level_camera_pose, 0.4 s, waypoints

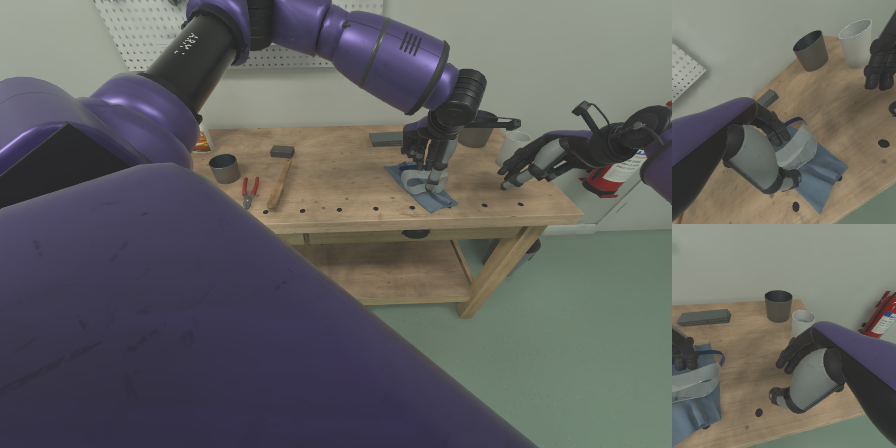R 550 512 694, -48 86 16, 45 8 89, 49, tips 26 45 218, 41 119 219, 11 120 219, -17 70 115, -37 68 104. L 298 520 724, 1 100 -1, -6 -1 -100, 75, tips 26 -31 218, 41 -133 220, 11 -132 220, -18 -71 113, -38 -69 103. Camera 589, -1 72 69, 100 1 0
R637628423452586516545508589049t500500500i500500500m500500500r500500500l500500500 L575630431501600499494499400075t500500500i500500500m500500500r500500500l500500500

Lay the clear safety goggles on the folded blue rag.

Rl501500500 L574617431501600499494499400076r500500502l501500501
